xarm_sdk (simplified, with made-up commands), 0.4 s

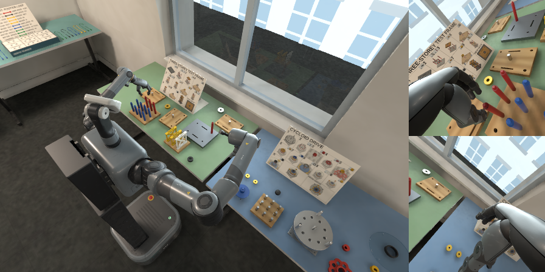R 539 -360 305, 0 0 -100, 100 0 0, 96, tips 17 -13 122, 29 106 123, 6 107 125, -18 107 121. L 535 518 161, 0 0 -100, -87 49 0, 33, tips 16 -22 124, 26 -72 125, 6 -71 125, -13 -40 67. Base. Camera -97 -644 1207, 48 41 -78, 68 -73 3
right.set_servo_cartesian([538.9, -359.6, 304.7, -180.0, 0.0, 90.0])
right.set_gripper_position(850)
right.move_thumb(16.9, -12.6, 122.0)
right.move_index(29.1, 106.0, 123.5)
right.move_middle(5.6, 106.9, 124.6)
right.move_ring(-18.0, 106.8, 121.1)
left.set_servo_cartesian([534.6, 518.1, 161.5, -179.9, 0.0, -119.6])
left.set_gripper_position(292)
left.move_thumb(16.3, -21.9, 123.6)
left.move_index(25.8, -71.7, 124.8)
left.move_middle(5.6, -71.3, 125.0)
left.move_ring(-13.1, -40.3, 66.8)
base.move(0.0, 0.0, 0.0)

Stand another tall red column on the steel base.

right.set_servo_cartesian([538.8, -359.9, 304.6, -180.0, 0.0, 90.0])
left.set_servo_cartesian([533.1, 515.7, 145.2, -180.0, 0.1, -119.6])
left.set_gripper_position(262)
left.move_thumb(16.3, -24.9, 123.6)
left.move_index(25.8, -68.7, 124.8)
left.move_middle(5.6, -67.3, 125.0)
left.move_ring(-13.2, -40.3, 66.9)
